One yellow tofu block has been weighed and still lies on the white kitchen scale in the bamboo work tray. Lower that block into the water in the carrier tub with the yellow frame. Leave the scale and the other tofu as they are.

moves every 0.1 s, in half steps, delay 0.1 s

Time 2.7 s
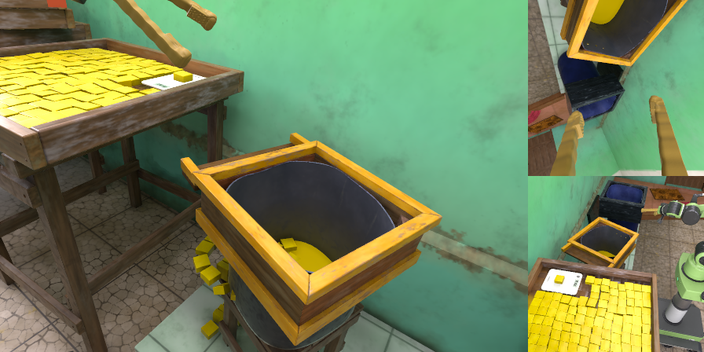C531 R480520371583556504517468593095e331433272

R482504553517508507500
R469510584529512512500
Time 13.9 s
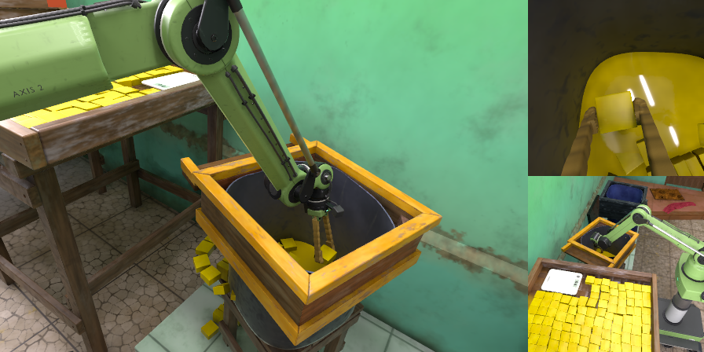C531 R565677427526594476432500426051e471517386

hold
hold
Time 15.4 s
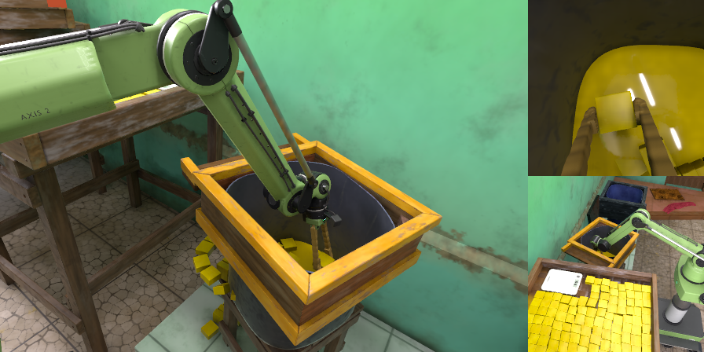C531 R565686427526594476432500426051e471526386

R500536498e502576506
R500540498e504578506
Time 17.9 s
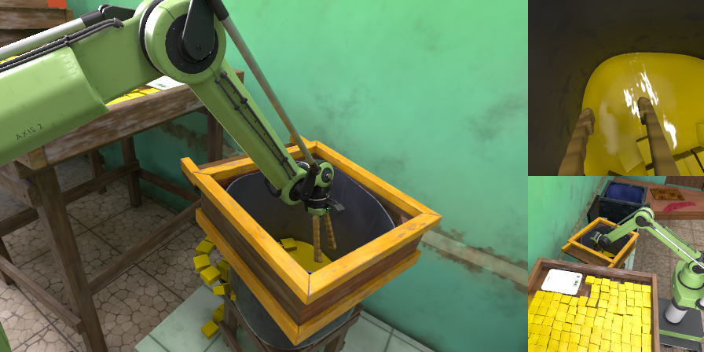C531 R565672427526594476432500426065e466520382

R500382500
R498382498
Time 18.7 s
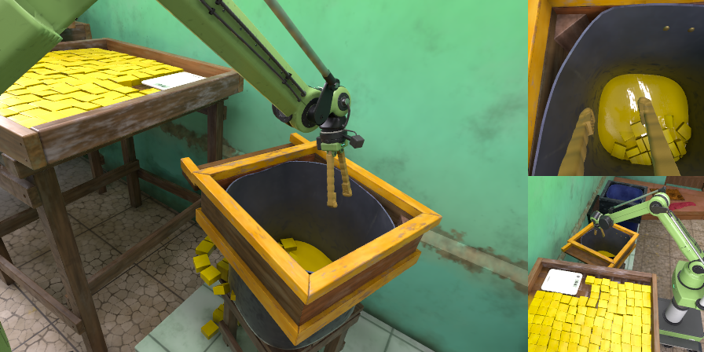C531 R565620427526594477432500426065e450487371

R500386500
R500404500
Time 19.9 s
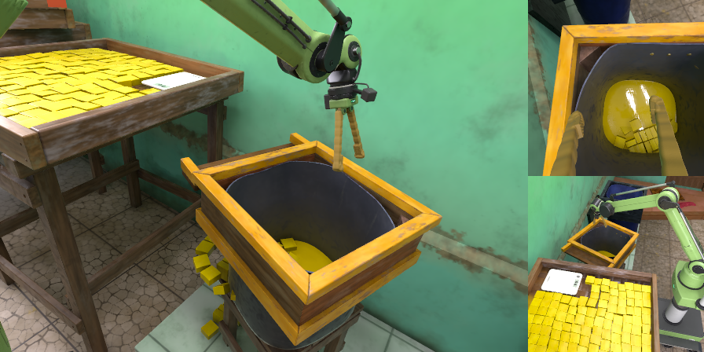C531 R565595427526594476432500426096e441475365

hold
hold
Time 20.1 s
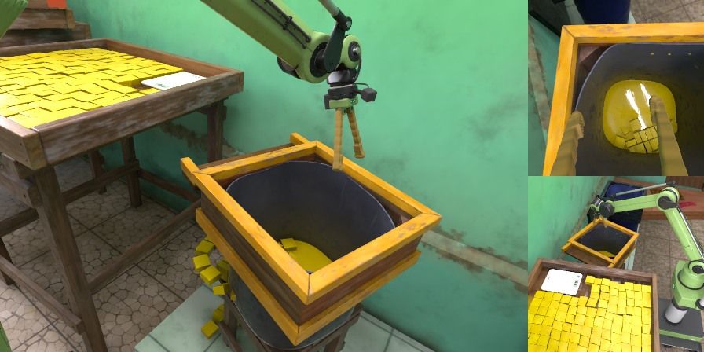C531 R565595427526594476432500426096e441475365

hold
hold
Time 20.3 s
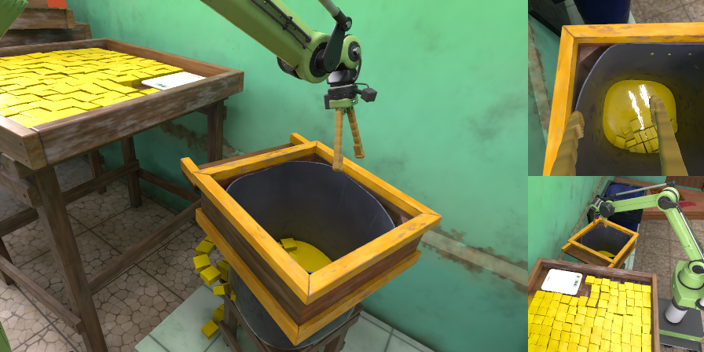C531 R565595427526594476432500426096e441475365

hold
hold
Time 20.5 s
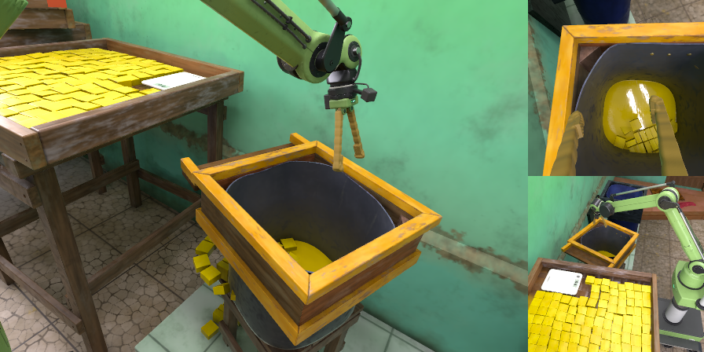C531 R565595427526594476432500426096e441475365

hold
hold
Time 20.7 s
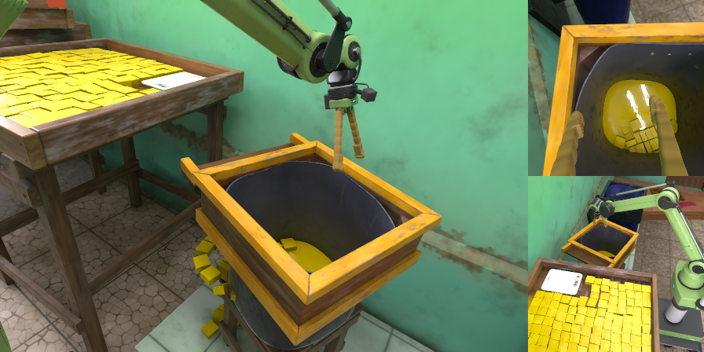C531 R565595427526594476432500426096e442475365

done
